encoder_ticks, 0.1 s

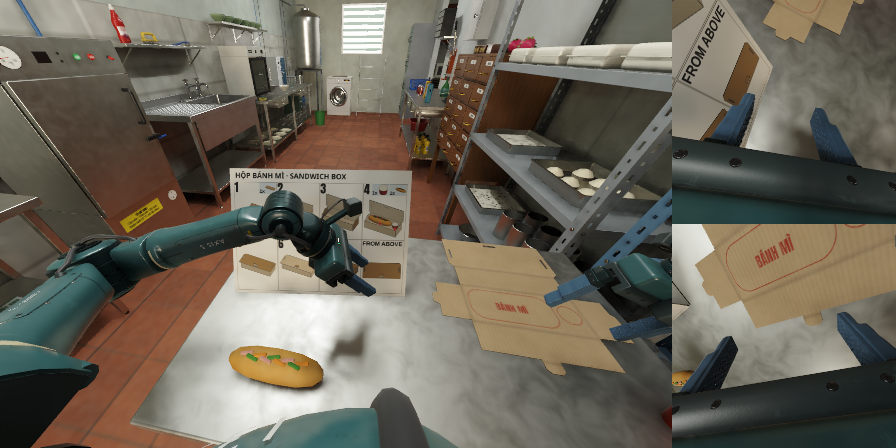R joints 88 83 -85 109 -75 79 34, 407 -351 946, 10 32 -94, -12 -94 -33, 110. L joints 62 43 -64 122 -104 63 -2, 415 26 944, 20 -64 -74, -96 -29 0, 62. Torso joints 354. Base. Camera 114 19 1296, 78 17 -60, 21 -98 0
3045,2989,1080,3293,1190,2946,2432,110,2751,2542,1320,3431,868,2764,2029,62,354,0,0,2048

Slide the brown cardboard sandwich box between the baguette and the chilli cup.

3045,2989,1080,3293,1190,2946,2432,80,2782,2460,1309,3386,843,2788,2067,62,354,0,0,2048
